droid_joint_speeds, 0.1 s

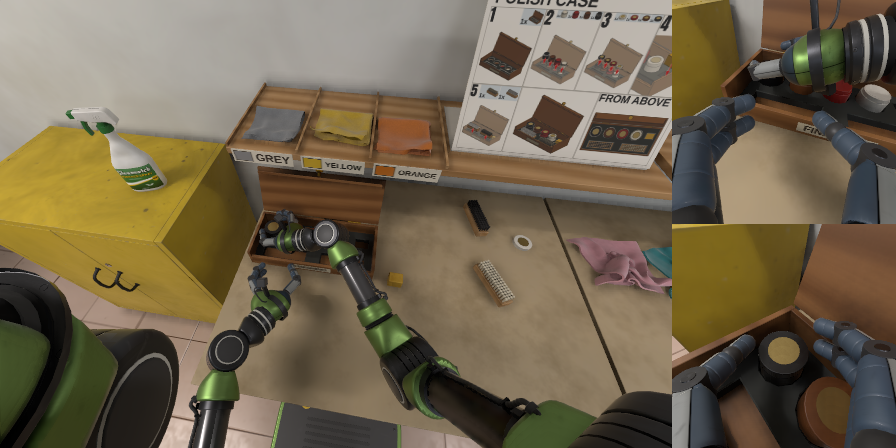R joints -37 19 84 56 -65 36, 559 274 870, 61 69 -40, 79 -60 16, 57, tips 0 -37 145, 12 37 147, -12 37 147. L joints 9 -46 138 65 -41 33, 403 214 890, 92 21 -33, 22 -98 1, 56, tips 0 37 145, 12 -36 147, -12 -36 147. Torso joints 534. Base. Camera 104 12 1531, 59 9 -80, 14 -99 0

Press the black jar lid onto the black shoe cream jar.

[0.00, 0.00, 0.00, 0.00, 0.00, 0.00, 0.55, 0.000, 0.000, 0.000, 0.000, 0.000, 0.000, 0.000, 0.000, 0.000, 0.00, 0.00, 0.00, 0.00, 0.00, 0.00, 0.56, 0.000, 0.000, 0.000, 0.000, 0.000, 0.000, 0.000, 0.000, 0.000, 0.000, 0.000, 0.000, 0.00]
